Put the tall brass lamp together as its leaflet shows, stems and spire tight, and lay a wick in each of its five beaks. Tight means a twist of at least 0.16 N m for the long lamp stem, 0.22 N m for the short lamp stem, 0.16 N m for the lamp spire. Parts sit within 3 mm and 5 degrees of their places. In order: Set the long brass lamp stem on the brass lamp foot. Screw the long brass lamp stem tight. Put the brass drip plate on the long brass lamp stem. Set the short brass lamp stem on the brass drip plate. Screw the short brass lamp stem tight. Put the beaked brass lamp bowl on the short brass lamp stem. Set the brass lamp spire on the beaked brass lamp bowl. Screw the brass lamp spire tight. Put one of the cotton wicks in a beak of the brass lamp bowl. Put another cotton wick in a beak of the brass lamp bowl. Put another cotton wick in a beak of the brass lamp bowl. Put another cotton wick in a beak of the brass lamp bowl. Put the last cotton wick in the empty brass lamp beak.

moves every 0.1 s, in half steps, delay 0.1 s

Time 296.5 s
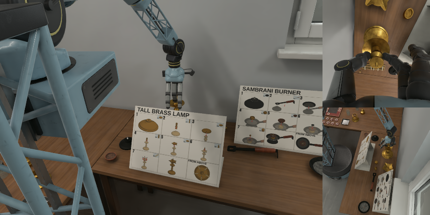C530 R506650533499600499483499401029t500474675i530595676m500525678r470595676e456495474

R499498499500512500500
R499496499500512500500
R497496500500512500500
R497496500500510500500
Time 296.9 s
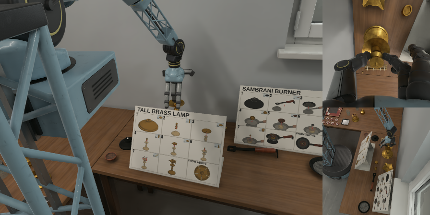C530 R506650533499600499476499403029t500474675i530595676m500525678r470595676e456495474

hold
R499496499500506500500
hold
R499496499500506500500
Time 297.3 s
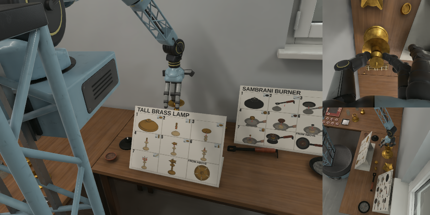C530 R506650533499600499471499404029t500474675i530595676m500525678r470595676e455495474

R499496499501506501500
R499496499501506501500
R499496499500506500500
hold
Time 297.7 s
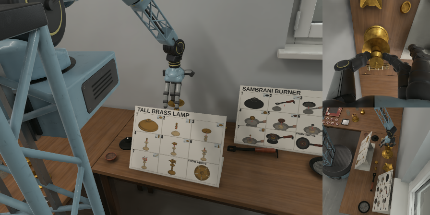C530 R506650533499600500469499405029t500474675i530595676m500525678r470595676e455495474

R497496500500506500500
R497496500500506500500
R499496499500506500500
hold
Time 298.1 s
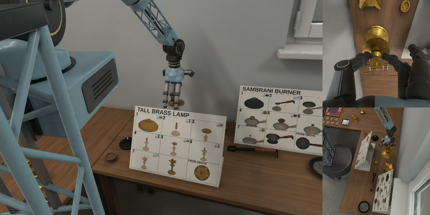C530 R506650533499600499467499406029t500474675i530595676m500525678r470595676e454495474

hold
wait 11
Rt500514496m500470490r500499500
Rt500498505i500498501m500492500r500498501
Rt500468508i500497501m500520506r500497501
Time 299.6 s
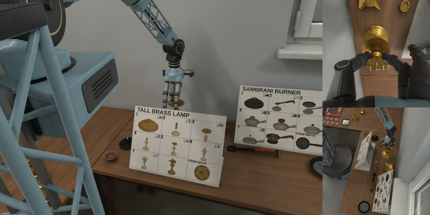C530 R506650533499600499466499406029t500473675i530595676m500525678r470595676e454495474

R499500501t500447503i500496502m500553503
Rt500444497m500560498r500497501
Rt500460493m500541494
Rt500481494m500520494
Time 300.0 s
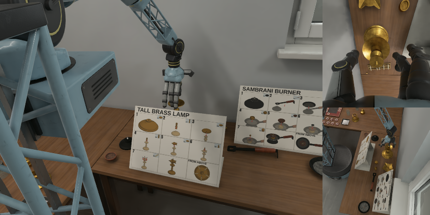C530 R506649534499600499465499406119t500428683i530591678m500571684r470591677e454495474

Rt500490495
Rt500495498
R500496500t500497499
R501490499500498500500
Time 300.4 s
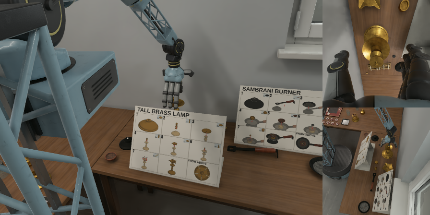C530 R506649533499600499465499406152t500408676i530591678m500590678r470591678e454495474

R501478499500494500500
R501464499500490500500
R501450501500484500500
R500438500500480500500
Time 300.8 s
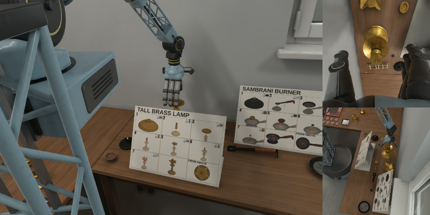C530 R506645533499600500469500405152t500407676i530591678m500590678r470591678e454491474

R503436497500472500500
R510446493499458501500
R517466489499444501500
R521482487499432501500
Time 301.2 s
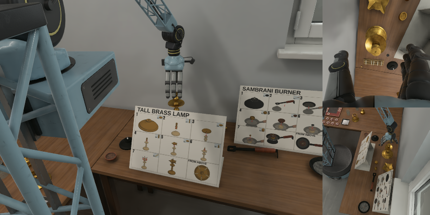C530 R507633533500600500490500400152t500407676i530591678m500590678r470591678e455480472

R521490487500424500500
R521492487500422500500
R523492486500424500500
R523492486499424501500e556482477
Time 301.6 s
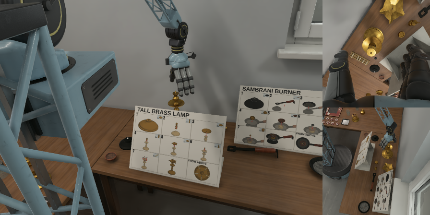C530 R511630530500600499543499410152t500407676i530591678m500590678r470591678e464475469

R521494484500422503500
R523492486501422501500
R524490487501424501500
R521490487500424500500
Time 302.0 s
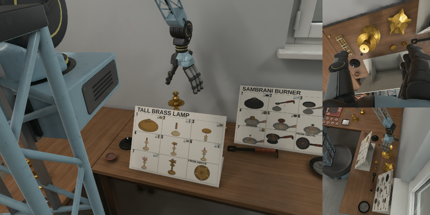C530 R516628527500600499585500448152t500407676i530591678m500590678r470591678e475471464

R524492487500424500500
R527494490499422501500
R528496491499422501500
R528498491501424501500
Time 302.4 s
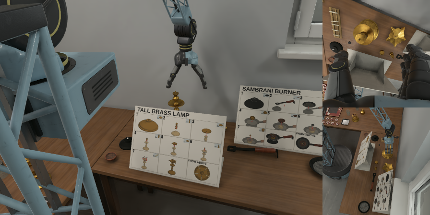C530 R521627525500600499600500503152t500407676i530591678m500590678r470591678e485469459

R530500490501424501500
R532500490500424500500
R531500491500424500500
R530500493499422501500
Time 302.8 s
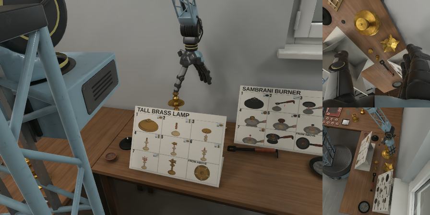C530 R528626523500600499582500557152t500407676i530591678m500590678r470591678e495470454

R530500493499422501500
R531498494501424501500
R531498494501424501500
R532498493500424500500
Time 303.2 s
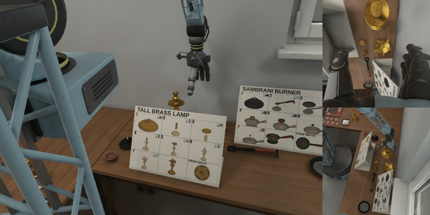C530 R534626522500600499538501593152t500407676i530591678m500590678r470591678e505472449

R531502494500422500500
R528506497500422500500e547524470
R525506500501424501500
R524504504501424501500
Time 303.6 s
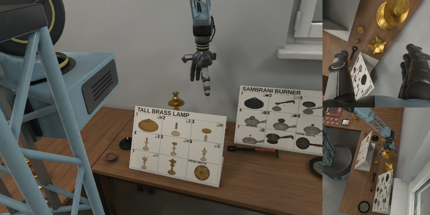C530 R540627521500600499481501598152t500407676i530591678m500590678r470591678e515476443

R521504507500422500500
R520506508500422500500
R523506508500424500500
R525506506500424500500
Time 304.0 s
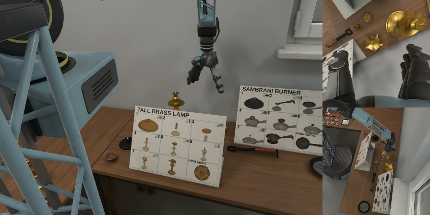C530 R545628522500600500430500572152t500407676i530591678m500590678r470591678e522482438

R524506507501424501500
R523508506501422501500
R523508506500424500500
R524510507501428499500
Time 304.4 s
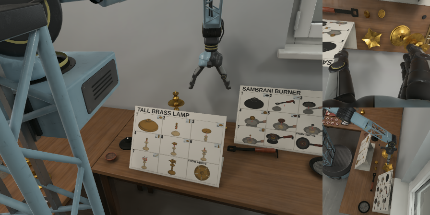C530 R550629523499600500403499522152t500407676i530591678m500590678r470591678e527490435

R521516507501438499500e515540487
R520524506500452500500
R516524504500468500500
R510518504503482500500
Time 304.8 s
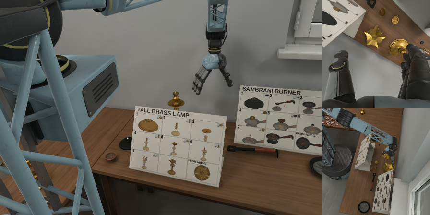C530 R555633524500600499403499477152t500407676i530591678m500590678r470591678e530498433

R504512501501492499500
R503506500500498500500
hold
R500500500
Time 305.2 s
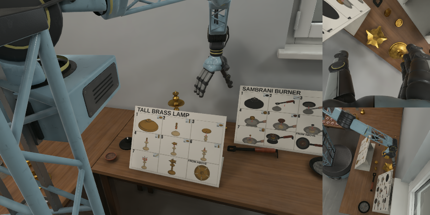C530 R556635525499600500405499468152t500407676i530591678m500590678r470591678e530502433

hold
hold
hold
hold
hold
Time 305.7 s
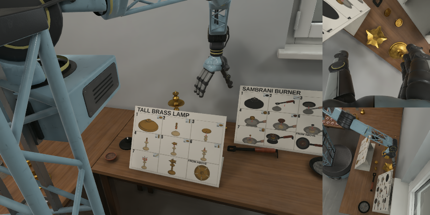C530 R556635525499600500405499468152t500407676i530591678m500590678r470591678e530502433

R500506500e499506501
R500520500e500520500
R500534500e500534500
R500544500e499542501
